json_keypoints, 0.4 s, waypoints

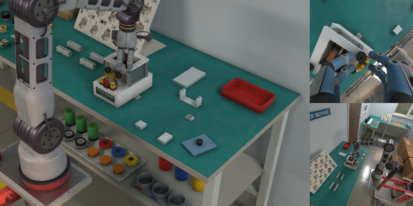R 709 -14 153, -4 5 -100, -79 -61 0, 34, tips 19 -24 147, 18 25 147, -18 25 146, -18 -25 147. Base. Camera -389 -1053 1100, 62 51 -59, 64 -76 2
{"arm": {"points": [714.5, -20.6, 272.3, 730.6, 2.4, 152.5, 688.2, -30.6, 152.6], "thumb": [19.0, -24.4, 146.8], "index": [18.4, 25.3, 146.8], "middle": [-18.4, 25.0, 146.5], "ring": [-18.4, -24.7, 146.5]}, "base": [0.0, 0.0, 0.000]}

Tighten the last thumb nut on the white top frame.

{"arm": {"points": [709.9, -22.5, 273.0, 713.7, 5.7, 153.3, 690.9, -43.9, 153.3], "thumb": [18.0, -25.4, 146.8], "index": [18.4, 25.2, 146.9], "middle": [-18.4, 24.6, 146.5], "ring": [-18.4, -24.8, 146.4]}, "base": [0.0, -0.1, 0.000]}
